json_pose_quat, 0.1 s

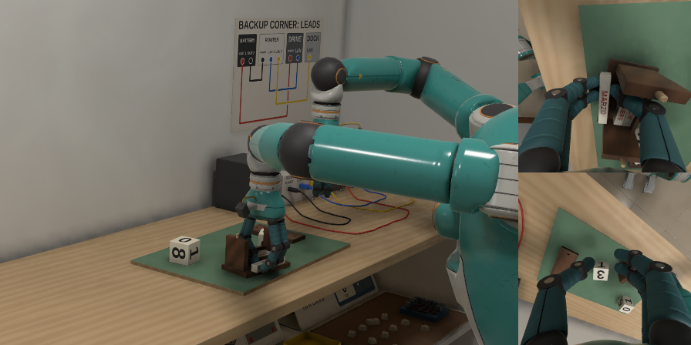R 419 -277 160, 0 0 -100, -20 98 0, 27, tips 0 -23 145, 12 22 146, -12 22 147. L 507 -120 37, -1 1 -100, 89 -45 -2, 13, tips 0 15 145, 12 -14 147, -12 -15 147. Camera 208 1465 564, 19 -96 -21, -98 -20 5
{"right": {"position": [0.419, -0.277, 0.160], "rotation": [0.000, 0.101, -0.995, 0.000], "gripper": 0.027, "thumb": [0.000, -0.023, 0.145], "index": [0.012, 0.022, 0.146], "middle": [-0.012, 0.022, 0.147]}, "left": {"position": [0.507, -0.120, 0.037], "rotation": [0.009, -0.850, -0.526, 0.002], "gripper": 0.013, "thumb": [0.000, 0.015, 0.145], "index": [0.012, -0.014, 0.147], "middle": [-0.012, -0.015, 0.147]}}

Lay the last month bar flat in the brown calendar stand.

{"right": {"rotation": [-0.001, 0.100, -0.995, -0.001], "middle": [-0.012, 0.021, 0.146]}, "left": {"gripper": 0.016, "thumb": [0.000, 0.017, 0.145], "index": [0.012, -0.016, 0.147], "middle": [-0.012, -0.017, 0.147]}}
